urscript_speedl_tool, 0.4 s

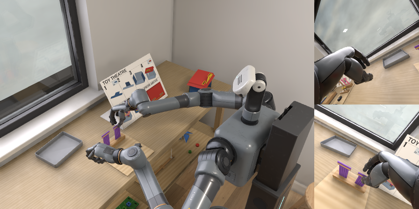R -208 1061 1214, -19 97 -18, -80 -4 59, 16, tips 17 30 123, 25 63 125, 6 62 125, -13 40 67. L -263 1004 922, -55 81 20, 76 58 -28, 25, tips 17 -26 124, 25 -67 124, 6 -67 124, -13 -40 67. Base. Camera 1196, 0 61 79, 100 0 0

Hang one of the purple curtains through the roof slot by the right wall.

speedl(in_tool([-0.006, -0.001, 0.024, 0.00, 0.00, 0.00]), a=5) # right
rq_move(255) # right
set_thumb([0.004, 0.032, -0.007]) # right
set_index([-0.002, -0.020, -0.005]) # right
set_middle([0.000, -0.017, -0.005]) # right
set_ring([0.001, -0.001, -0.008]) # right
speedl(in_tool([0.000, 0.000, 0.000, 0.00, 0.00, 0.00]), a=5) # left
rq_move(190) # left
set_thumb([0.000, 0.000, 0.000]) # left
set_index([0.000, 0.000, 0.000]) # left
set_middle([0.000, 0.000, 0.000]) # left
set_ring([0.000, 0.000, 0.000]) # left
set_base([0.000, 0.000, 0.000])
